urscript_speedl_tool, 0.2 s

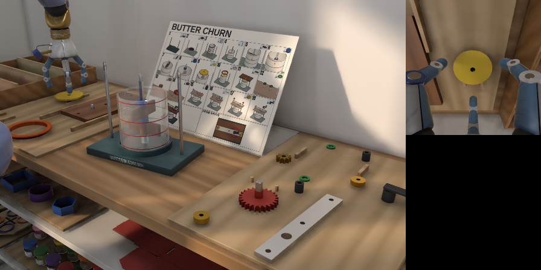R -447 416 1412, 1 100 0, -36 0 93, 107, tips 0 -62 147, 53 30 147, -54 31 147. Base. Camera 475, -1 39 92, 100 1 0

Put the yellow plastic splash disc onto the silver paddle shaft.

speedl(in_tool([-0.003, -0.006, 0.027, 0.00, 0.00, 0.00]), a=5)
rq_move(64)
set_thumb([0.000, 0.000, 0.000])
set_index([0.000, 0.000, 0.000])
set_middle([0.007, 0.000, 0.000])
set_base([0.000, 0.000, 0.00])
